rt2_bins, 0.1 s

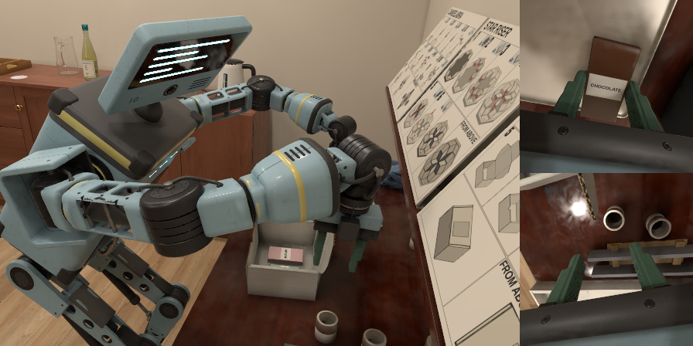R 626 -231 195, -10 -1 -99, 99 11 -10, 56. L 609 383 41, 0 0 -100, -99 -14 0, 47. Base. Camera 609 -874 669, -18 88 -43, 98 22 4

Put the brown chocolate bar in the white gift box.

0 128 128 128 128 128 128 124 127 127 133 129 129 126 154 128 128 128
